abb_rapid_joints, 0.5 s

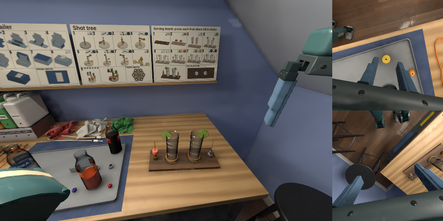R joints 120 29 -72 100 -55 115 -97, 337 -101 406, 0 0 -100, 0 100 0, 110. L joints 73 130 -92 98 92 -87 -27, 51 649 101, -26 -2 -97, -9 100 0, 38. Torso joints 436. Base. Head 26 29. Camera 111 40 511, 79 38 -48, 43 -90 0
T_ROB_R: MoveAbsJ [120.1,29.3,-71.5,100.0,-55.1,114.9,-96.9], vmax, fine, tool0;
T_ROB_R: g_MoveTo 110.0;
T_ROB_L: MoveAbsJ [72.9,130.0,-92.1,98.3,92.0,-86.7,-26.6], vmax, fine, tool0;
T_ROB_L: g_MoveTo 38.3;
Set_torso [436.1];
Set_base [0.0,0.0,0.0];
Set_head [25.8,28.6];

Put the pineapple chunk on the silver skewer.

T_ROB_L: MoveAbsJ [73.9,127.2,-99.7,97.3,90.0,-79.8,-26.7], vmax, fine, tool0;
